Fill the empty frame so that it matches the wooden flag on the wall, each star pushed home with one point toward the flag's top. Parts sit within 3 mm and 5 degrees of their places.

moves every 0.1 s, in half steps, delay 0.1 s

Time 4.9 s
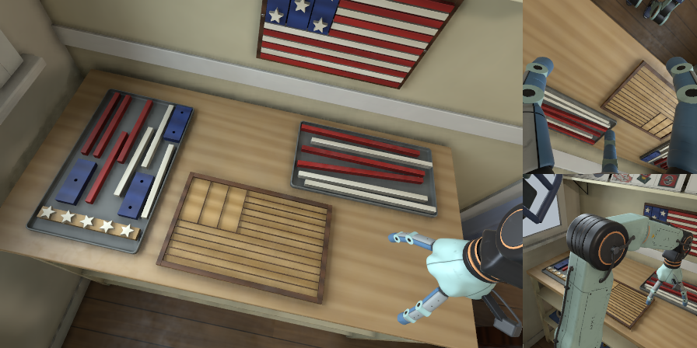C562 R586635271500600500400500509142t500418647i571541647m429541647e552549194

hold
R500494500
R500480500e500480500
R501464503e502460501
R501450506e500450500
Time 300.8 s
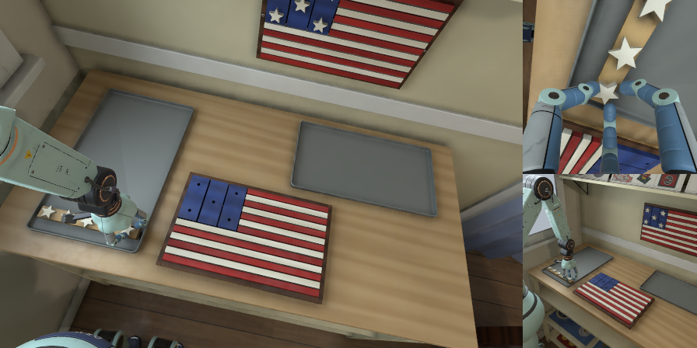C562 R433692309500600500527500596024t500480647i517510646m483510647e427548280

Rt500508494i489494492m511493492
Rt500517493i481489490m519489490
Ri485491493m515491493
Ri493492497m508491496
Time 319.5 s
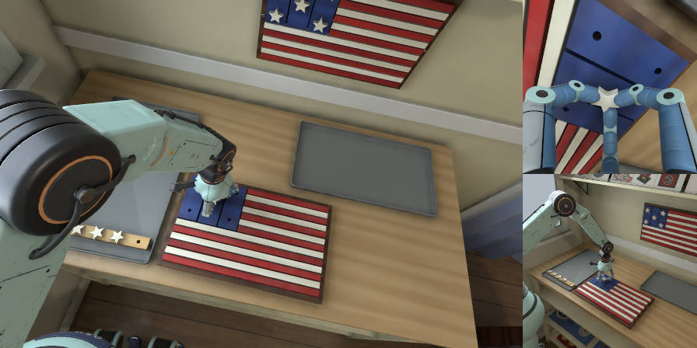C562 R486691330498600500524500597017t500479632i511508632m486509632e455562283

R500506500
R498506499
R497506501
hold
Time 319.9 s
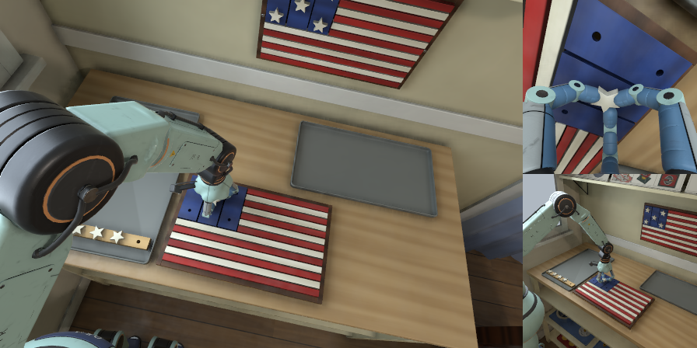C562 R486693330498600500524500597017t500479632i511508632m486509632e455563284

R500502500
hold
hold
R500504500
hold
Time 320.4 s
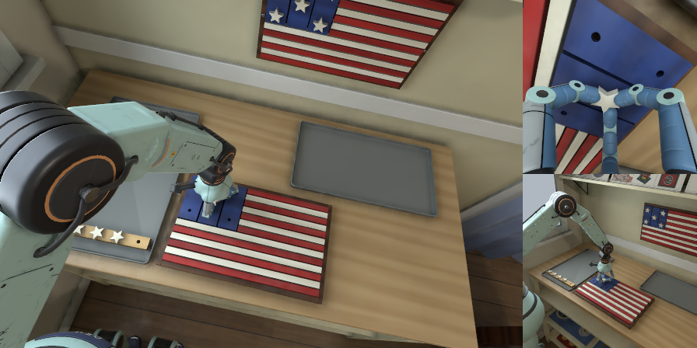C562 R486693330498600500524500597017t500479632i511508632m486508632e456563284

R501504498
R501504498
R500506500
hold
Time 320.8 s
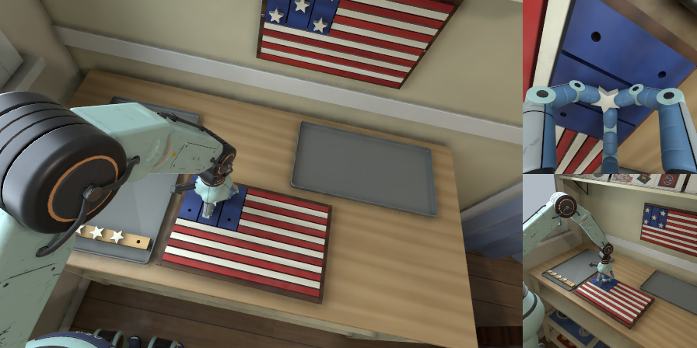C562 R486694330498600500524500597017t500479632i511508632m486508632e456564284

R500504500
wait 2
R500502500t500502499i499498499m500499500
R498500499t500500501i499500500m501500500
R499496497t500498500i502501500m498501500
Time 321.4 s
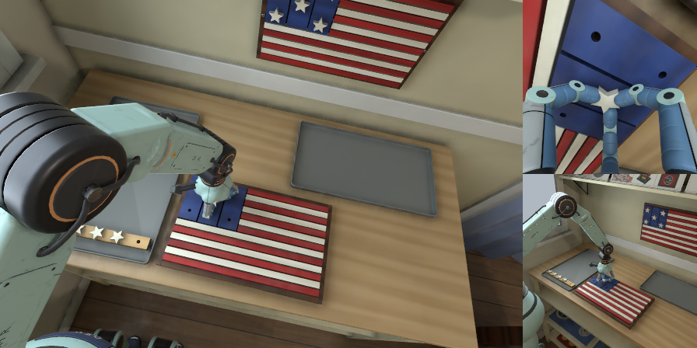C562 R486694330498600500524500597017t500479632i510508632m486509632e456564284

R499490497t500495500i504502500m496502500
R499486497t500494500i510504500m493503500
R498486496t500497500i510504500
Rt500501500i506502501
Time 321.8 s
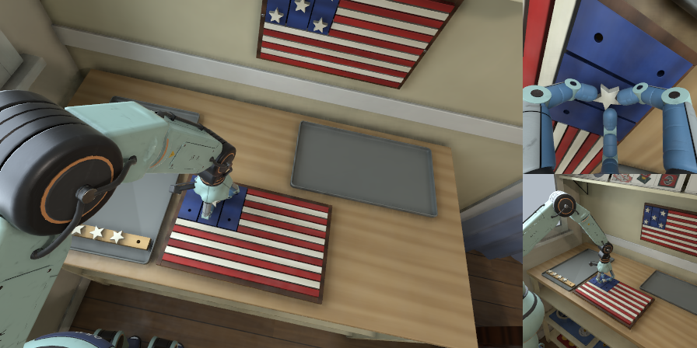C562 R485691329498600500524500597031t500474633i518512632m481511632e455562283

hold
hold
R502498501499496497500t500507500i496497500m504498501
R503496499501494496500
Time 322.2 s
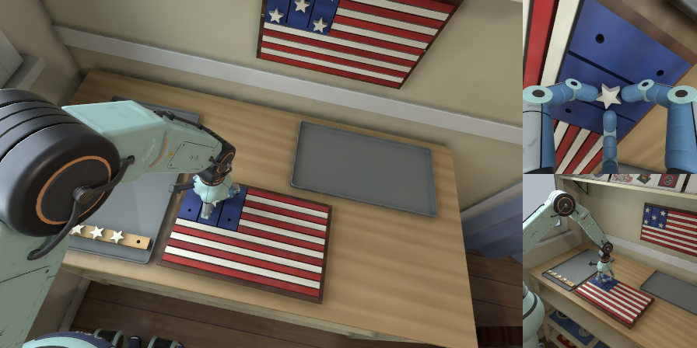C562 R485691329498600500524500597032t500476633i520512633m479512632e455562283

Ri496497500m504498500
Rt500504500i496497500m505497500
R500504500i496498500m505497500
R500506500t500503500i495498500
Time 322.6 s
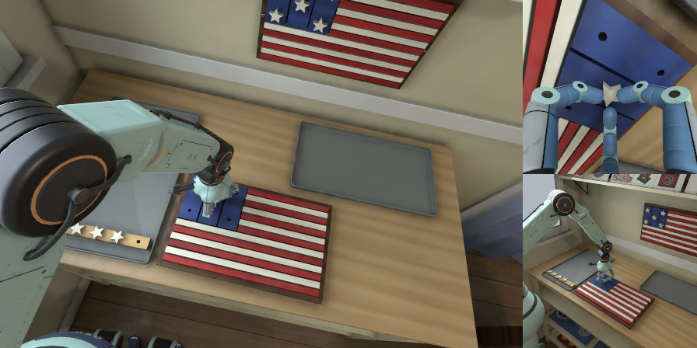C562 R486691329500600500522500598017t500484633i515508633m485509633e454561283

R500508500t500504500i495498500m505497500
R500510500t500504500i495497500m505497500
R500514500t500504500i498499500
R500516500t500503501i501501501m504498501
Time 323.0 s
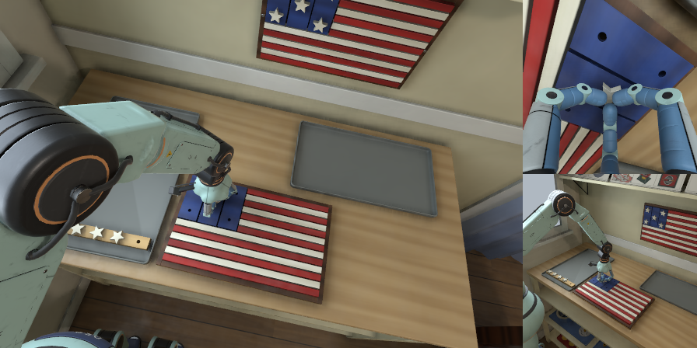C562 R486692329500600501522499598006t500488632i509506632m491505632e455562283

R500518500t500503501m503498501
R502520501t500503501m503498501
Rt500503502m503498502
Ri502501502
Rt500503502
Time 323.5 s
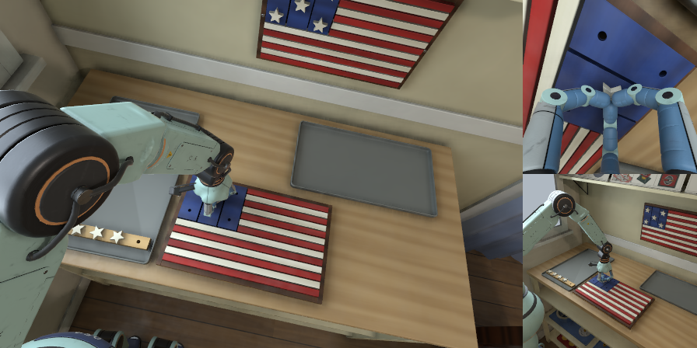C562 R486692329500600501522499598002t500492631i510506631m495504632e455562283

Rt500503501m502498501
Rt500503501
R499514502t500501500i499499500m501498499
R499508502t500503498i495497497m505495496
R501502503t500506496i491494494m509493493
R501496503t500507496i491495494m509493493
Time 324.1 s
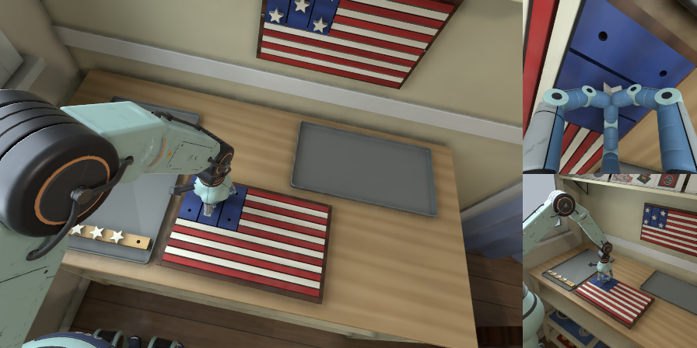C562 R486692329500600500522500598000t500493631i508504630m495505631e455562283

R499494502500498500500m509493493
R500496500m509493493
hold
Rt500507496
hold
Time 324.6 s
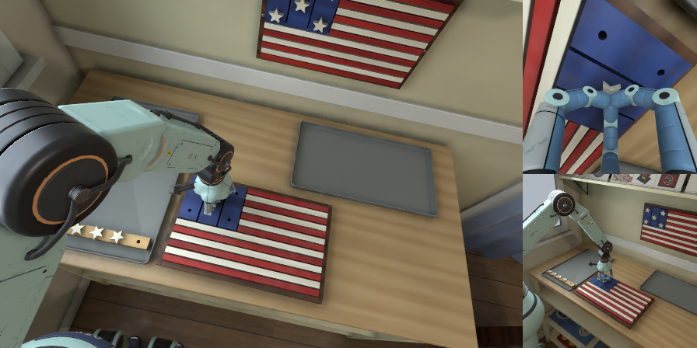C562 R486691329500600500521500598000t500494631i508504630m496504631e455561283

Rt500501498i497499497m503497496
Rt500490501i506504500m492503499
Rt500483502i512508502m485507501
Rt500484503i512508503m485508502
Rt500491500
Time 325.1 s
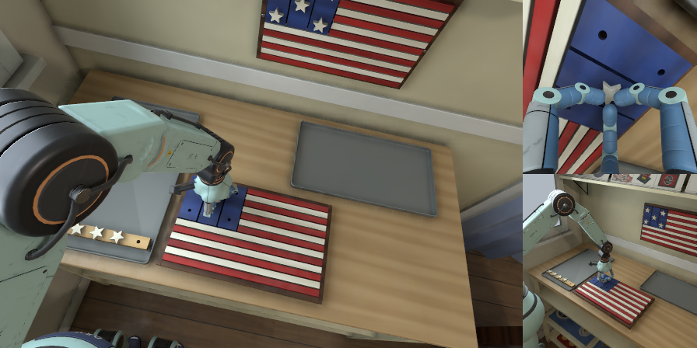C562 R486691329500600500521500598023t500479633i517510632m484509632e455561283

hold
hold
Ri501500500
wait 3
R499506504500502500500
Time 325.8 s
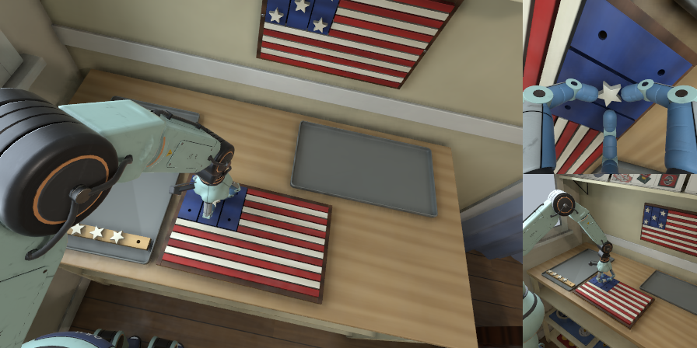C562 R486691329500600500521500598032t500476632i521512633m479512633e455561283

R498510506498504499500
R498512503498504499500
R500510500
R501508498
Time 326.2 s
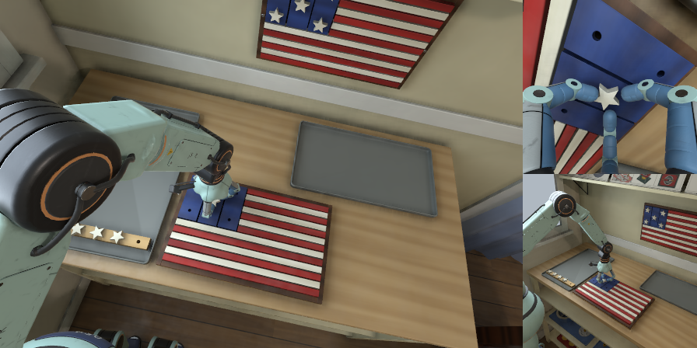C562 R486693330500600500523500597032t500476632i521512633m479512633e455563284

hold
hold
R500502500
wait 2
Rt500505500i496498500m504497500
hold
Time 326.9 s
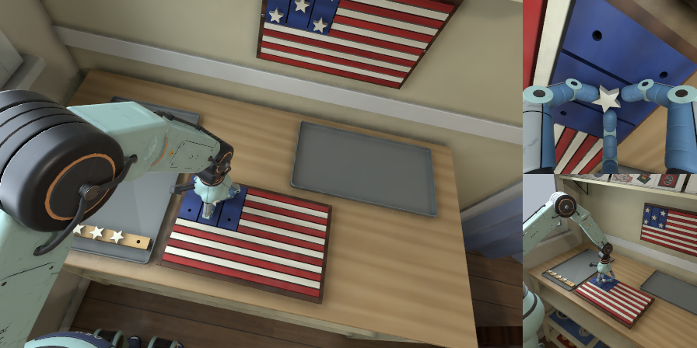C562 R486694330500600500523500597032t500476632i521512633m479512633e455564285

Rt500505500i496498500m504497500
Rt500498500i496498500m505498500
Ri496498500m500501500
Ri496497500m499500500
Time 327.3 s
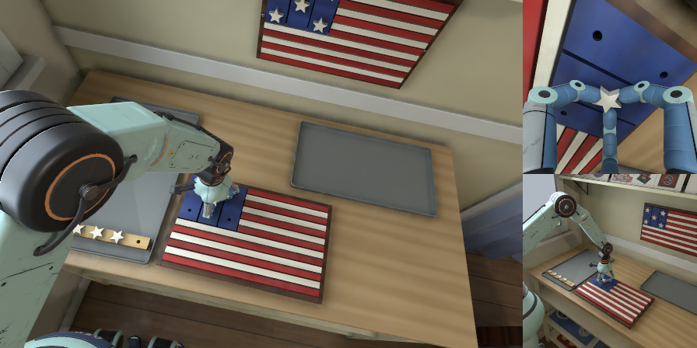C562 R486694330500600500523500597023t500479633i516509633m484509633e455564285

Ri496497500
Ri496497500
Rt500502500i499499499m502499499
Rt500505498i497498497m505497497
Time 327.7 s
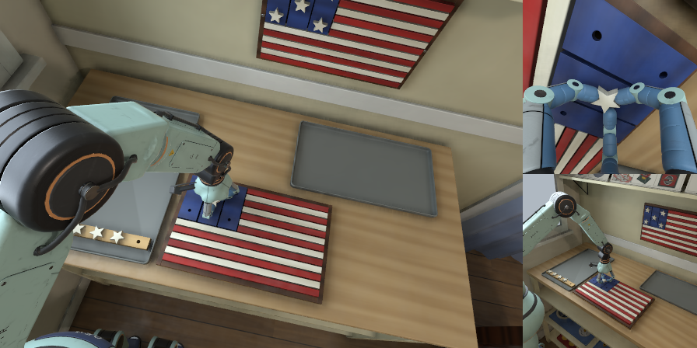C562 R486694330500600500523500597021t500477633i512507633m483510633e455564285

R498498499i496498496m506497496
R498496499i497498498m504498498
R500496500i499497499m502498500
R500496500m500498500
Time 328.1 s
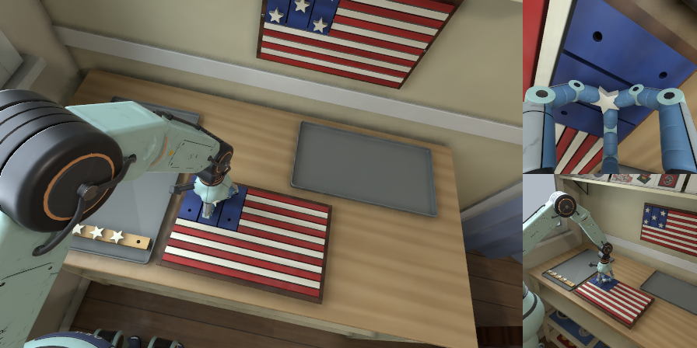C562 R486693330500600500523500597017t500479632i510508631m487509631e455563284

hold
hold
Rt500504498i499496498
Rm500498500
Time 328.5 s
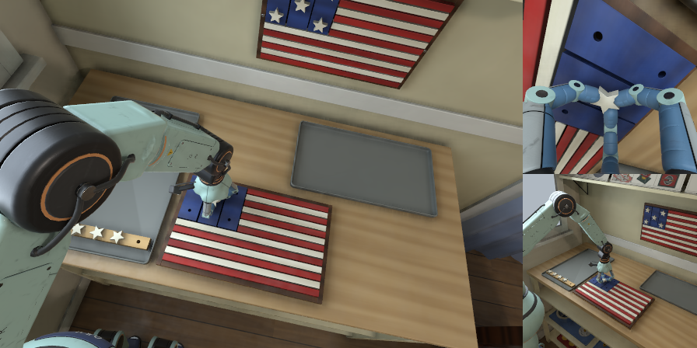C562 R486693330500600500523500597017t500479632i511508632m487509631e455563284

hold
R502496501t500505498
R502490501
R500486500
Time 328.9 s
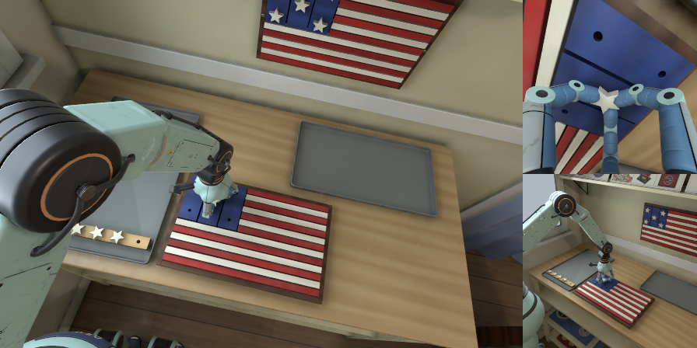C562 R486692330500600500523500597017t500479632i511507632m487509631e455562284

R498486499i498495498m501497499
hold
R499496502t500505497
hold
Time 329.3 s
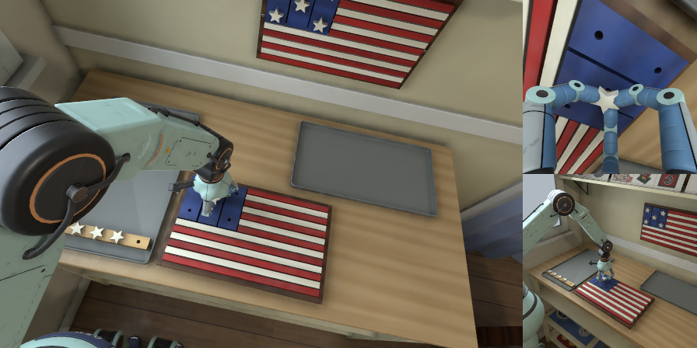C562 R486690330500600500523500597017t500479633i511507632m487509631e454561283

R500500500
hold
R500502500496498502500
R502502501491498503500
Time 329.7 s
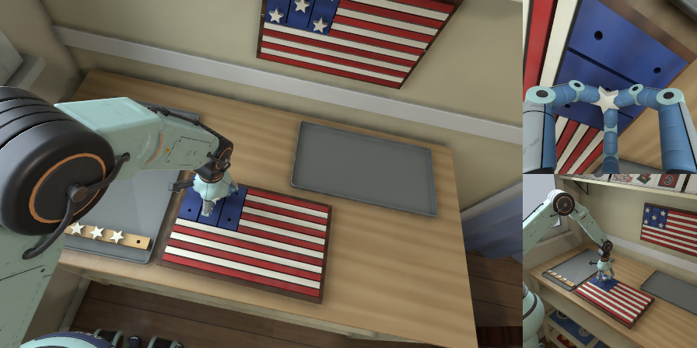C562 R486690330500600499523501597017t500479633i511507632m487509631e454561283

R503504502490498501500
R501506503492498502500
R499506502
R500502500m500497500
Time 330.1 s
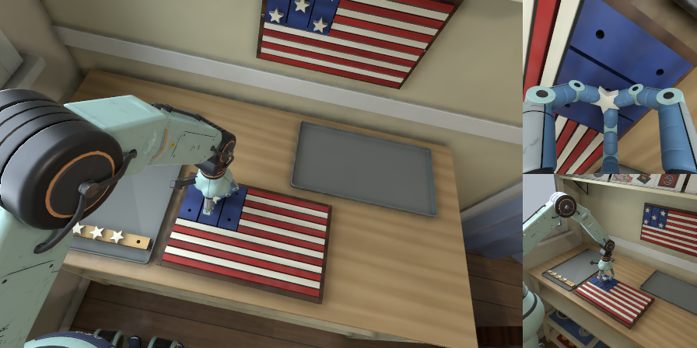C562 R486691330498600492521508597017t500479633i511507632m487509631e455564285

hold
hold
R500502500
R500504500
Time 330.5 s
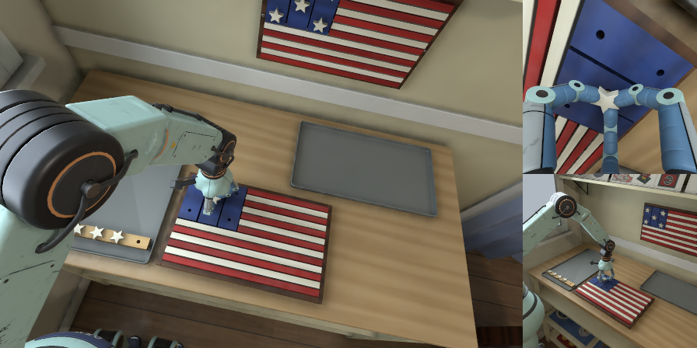C562 R486691330498600493521508597017t500479633i511507632m487508632e455564285

R500508500
R500508500
R500508500
R500508500
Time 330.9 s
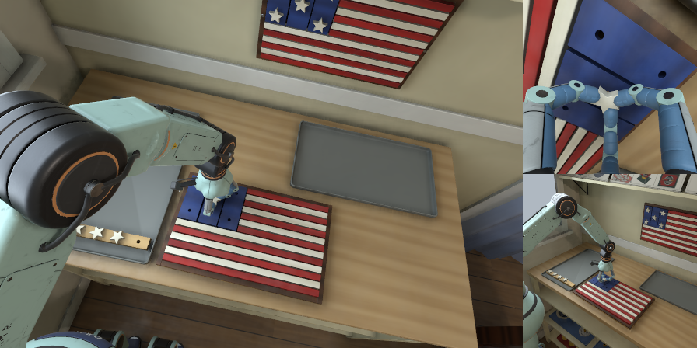C562 R486692330498600493521507597017t500479633i511507632m487508632e455565286

hold
hold
Ri499495498m499496499
hold
hold
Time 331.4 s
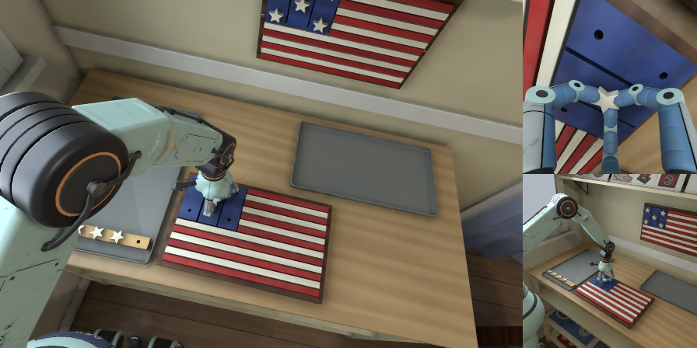C562 R486693330498600493521507597017t500479633i511507632m487508632e455566286

R500502500
hold
hold
hold
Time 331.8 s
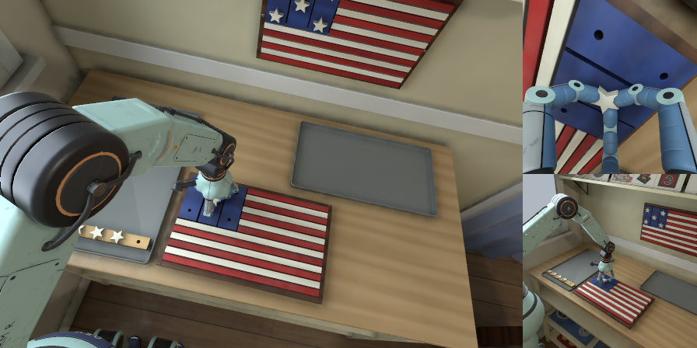C562 R486694330498600493521507597017t500479633i511507632m487508631e455566286

Rt500503498i499498499m500498500
Rt500501500i499500500m501500500
Rt500498500i502501500m498501500
Rt500495500i504502500m496502500
Rt500494500i510504500m493504500
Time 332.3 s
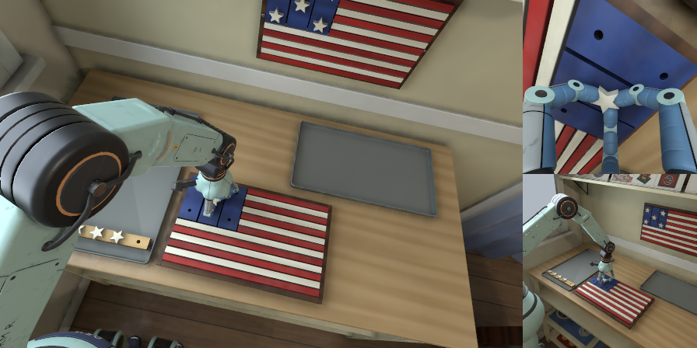C562 R486694330498600493521507597019t500477633i511508632m487509631e455566286

Rt500496500m494503501
Rt500501500
Rt500503500
hold
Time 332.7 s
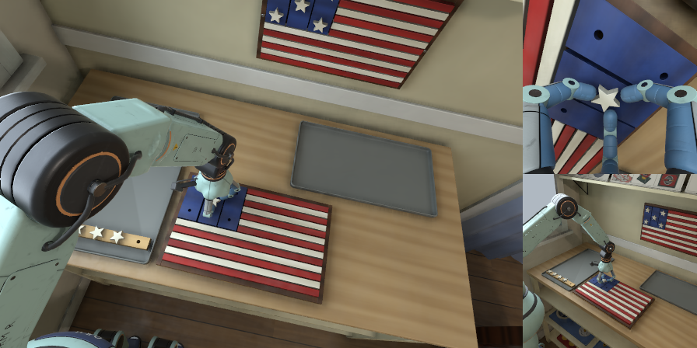C562 R486694330498600493521507597032t500475633i520512632m480512632e455566286

hold
R498498499501500498500m499500500
R499494497504500498500
R499488497506500499500
R499486494510500499500
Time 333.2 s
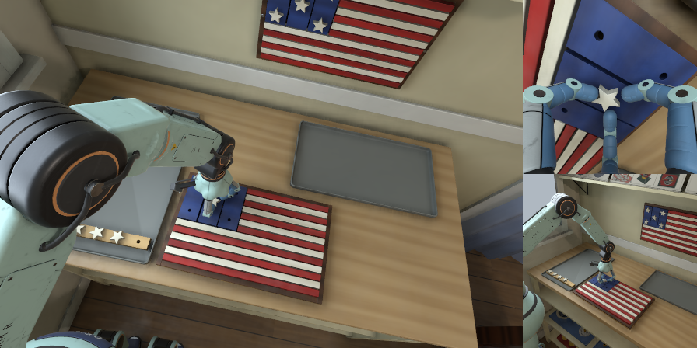C562 R486693330499600495521505598032t500476633i521512632m480512632e455564285

R499488494511498498500
hold
hold
R502500501
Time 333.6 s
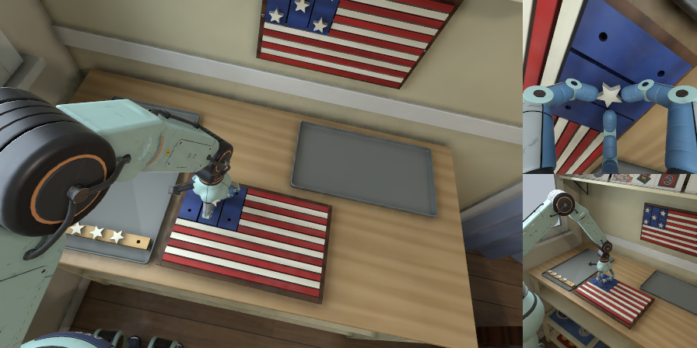C562 R486691329500600500521500598032t500476633i521512632m479512632e454561283

hold
hold
R500500500500502500500t500505499i496498500m504498500
Rt500505499
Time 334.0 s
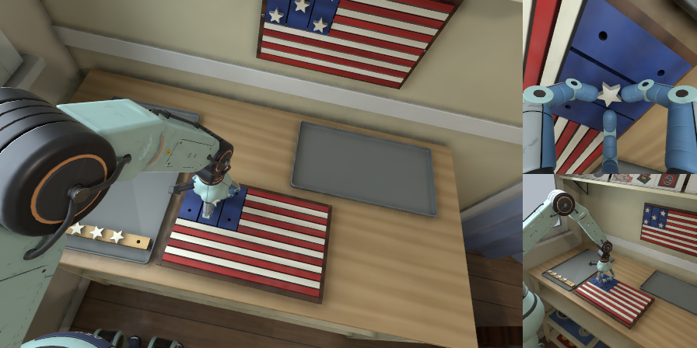C562 R486691329500600500521500598030t500477633i520512632m480512632e454561283

Rt500505500i496498500m504498500
R501502498t500503500i496498500m504498500
R501504498t500503500i496498500m504497500
R500508500t500503500i496497500m504497500
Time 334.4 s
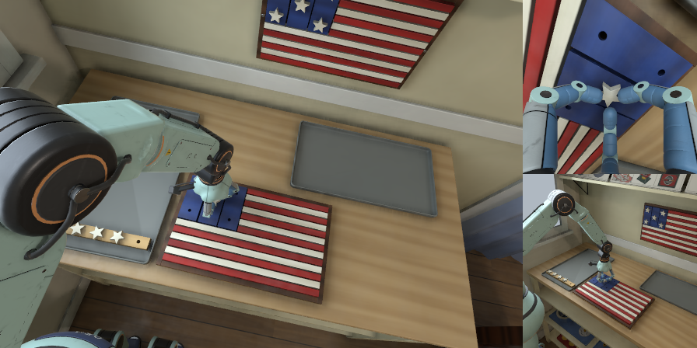C562 R486691329500600500521500598019t500482632i515509632m485509632e454561283

R502510501t500504500i496497500m504497500
R500512500i496498500m504498500
R500516500t500503501i501501501m504498501
R498520499t500503501
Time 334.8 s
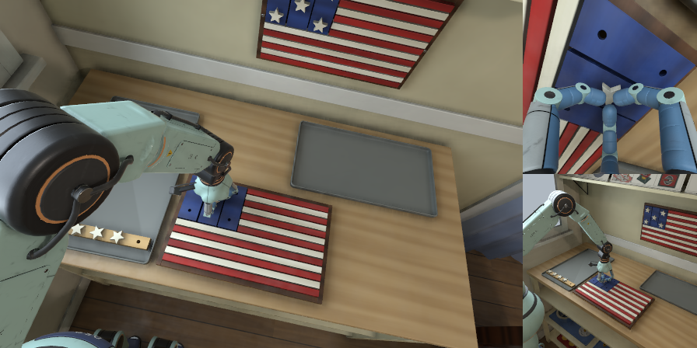C562 R486692329501600500521500598010t500486631i511506631m490506631e455562284

R498524499m503498502
R498528499499500502500t500502502i502501502m502498502
R497532501m502498502
R498534499t500501503i503501503m497502503
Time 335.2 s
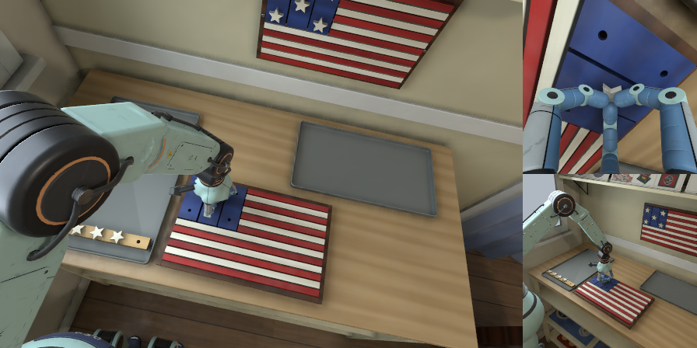C562 R486692329500600501521499598004t500490629i512507629m494503629e455563284

Rm496502503
hold
R497534501t500496503i503501503
Rt500498502i499498501m500499501
R497530501t500501501i496496499m504497499
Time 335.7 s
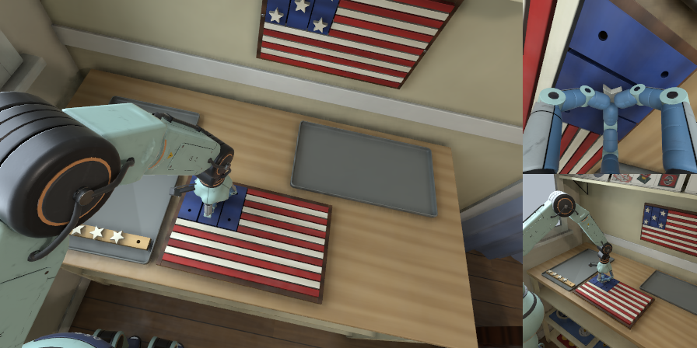C562 R486693329500600501521499598004t500491627i512507628m494504628e455563284

R498522499t500503501i493496499m506496498
R498512499
R498502499t500503501i496497499
R500496500t500503500i496497498
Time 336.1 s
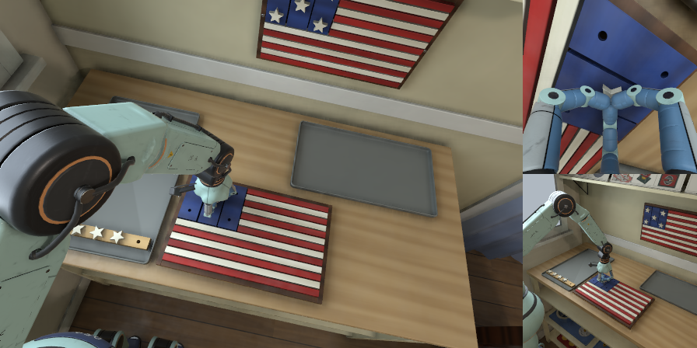C562 R486693329500600500521500598000t500492628i509505628m495503628e455563284

R500492500t500504499i495497497m506496496
R500490500m507496496
Rt500501504i500500504m501500504
Rt500501503i499500503m501499503
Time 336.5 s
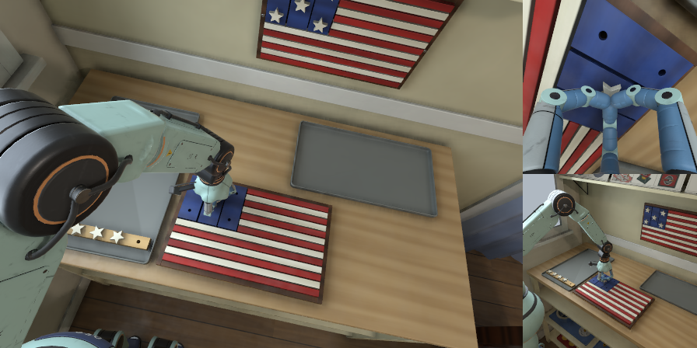C562 R486691329500600500521500598000t500492630i508505629m495503630e455562283

R500500500t500503502i499499503m501499502
Rt500504500i496498501
Rt500494499i503502500m494503499
Rt500483499i512507500m485508499
Ri512507499
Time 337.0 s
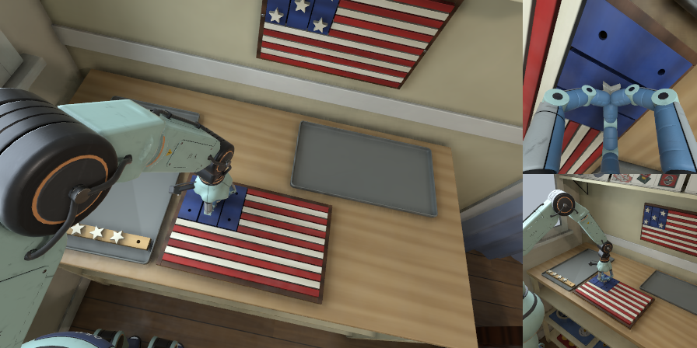C562 R486691329500600500521500598004t500490633i509505633m492505633e454561283

hold
hold
Ri502501500
hold
hold
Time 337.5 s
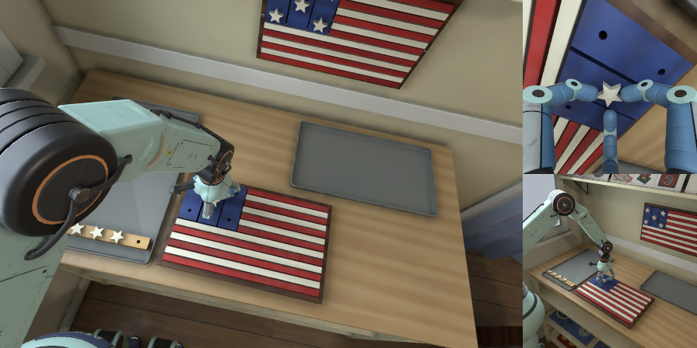C562 R486691329500600500521500598032t500476633i521512633m480512633e454561283

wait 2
R501506503500496500500
R500512507500492500500
R501514506
R502512501
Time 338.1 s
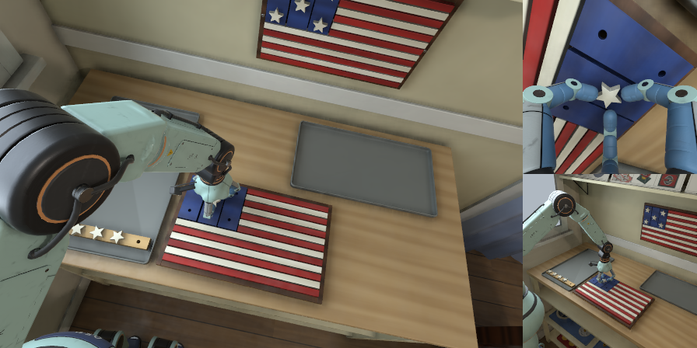C562 R486692330500600500518500598032t500476633i521512633m480512633e455563284

R500508500
hold
R500502500
hold
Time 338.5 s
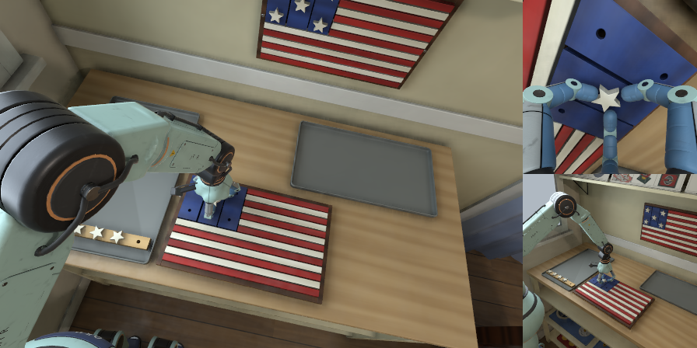C562 R486694330500600500518500598032t500476633i521512633m480512633e455564285

hold
Rt500506500i496498500m504497500
hold
Rt500505500i496498500m504497500
Rt500499500i496497500
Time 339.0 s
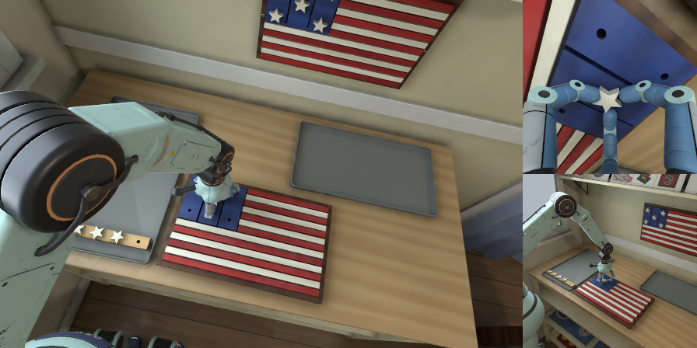C562 R486694330500600500518500598024t500480633i517510633m483510633e455564284

Ri496497500m500500499
Ri496497500m499500500
Ri498499500
Rt500503498i498499498m503498498
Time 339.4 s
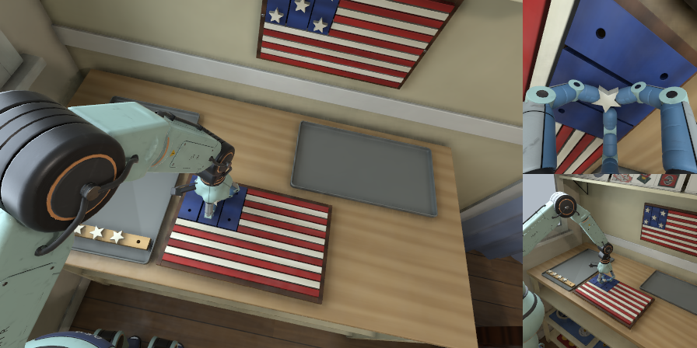C562 R486694330500600500518500598022t500478633i514508633m483510633e455564285

R498500499
R498498499m504498498
R500496500t500503499i499498499m502498500
Rm501498500
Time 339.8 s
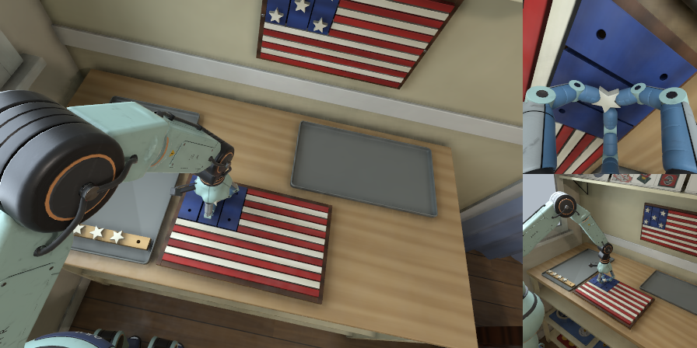C562 R486693330500600500518500598020t500479632i513509632m485509631e455563284

Rm500498500
Rt500502499i500497499
hold
hold
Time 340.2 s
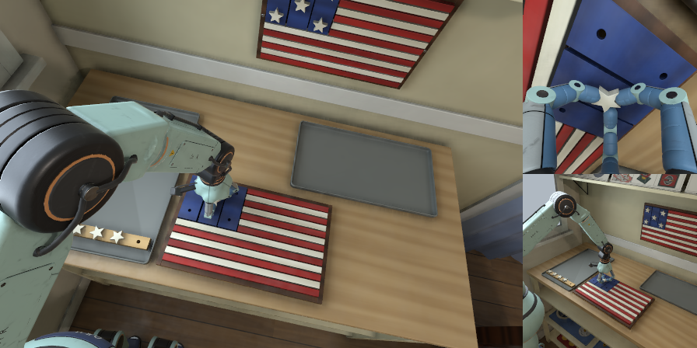C562 R486693330500600500518500598019t500479633i513508632m486509632e455563284

R500500500500508500500
R500502500500514500500
R502504501500510500500
R502504501
